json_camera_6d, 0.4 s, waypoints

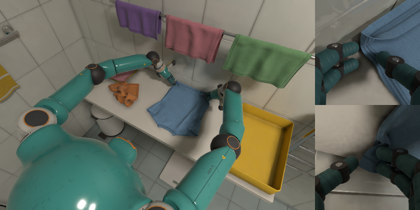R 304 -42 1005, -8 11 99, -100 3 -9, 22, tips 0 -20 146, 12 19 147, -12 19 147. L 93 -143 1090, 51 41 76, 35 71 -61, 21, tips 0 20 146, 12 -19 147, -12 -19 147. Base. Camera 1667, -2 -61 -79
{"right": {"position": [0.304, -0.042, 1.005], "rotation": [0.043, 0.993, -0.111, -0.996, 0.034, -0.086], "gripper": 0.022, "thumb": [0.000, -0.020, 0.146], "index": [0.012, 0.019, 0.147], "middle": [-0.012, 0.019, 0.147]}, "left": {"position": [0.093, -0.143, 1.090], "rotation": [0.788, -0.577, -0.215, 0.352, 0.709, -0.611], "gripper": 0.021, "thumb": [0.000, 0.020, 0.146], "index": [0.012, -0.019, 0.147], "middle": [-0.012, -0.019, 0.147]}, "base": [0.000, 0.000, 0.000]}

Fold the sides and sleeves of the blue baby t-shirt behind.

{"right": {"position": [0.324, -0.034, 0.998], "rotation": [0.029, 0.984, -0.173, -1.000, 0.028, -0.004], "gripper": 0.025, "thumb": [0.000, -0.022, 0.146], "index": [0.012, 0.020, 0.147], "middle": [-0.012, 0.020, 0.147]}, "left": {"position": [0.077, -0.152, 1.099], "rotation": [0.810, -0.566, -0.155, 0.405, 0.730, -0.550], "gripper": 0.025, "thumb": [0.000, 0.021, 0.146], "index": [0.012, -0.021, 0.147], "middle": [-0.012, -0.021, 0.147]}, "base": [0.000, 0.000, 0.000]}
